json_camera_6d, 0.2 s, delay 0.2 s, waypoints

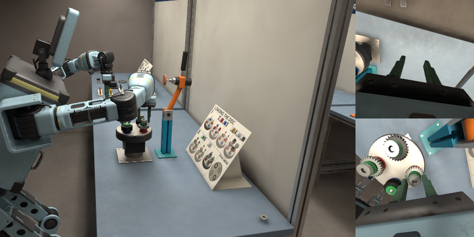R -167 7 1526, -6 95 32, 100 8 -4, 38. L -406 -138 1779, -5 95 32, -27 -32 91, 48. Base. Camera 719, 6 -95 -32
{"right": {"position": [-0.167, 0.007, 1.526], "rotation": [0.062, -0.317, 0.946, 0.996, 0.075, -0.040], "gripper": 0.038}, "left": {"position": [-0.406, -0.138, 1.779], "rotation": [-0.962, 0.039, -0.271, -0.269, -0.319, 0.909], "gripper": 0.048}, "base": [0.000, 0.000, 0.000]}

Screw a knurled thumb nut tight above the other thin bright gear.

{"right": {"position": [-0.167, 0.006, 1.526], "rotation": [-0.734, -0.258, 0.628, 0.677, -0.199, 0.709], "gripper": 0.037}, "left": {"position": [-0.407, -0.138, 1.779], "rotation": [-0.962, 0.039, -0.271, -0.269, -0.319, 0.909], "gripper": 0.048}, "base": [0.000, 0.000, 0.000]}
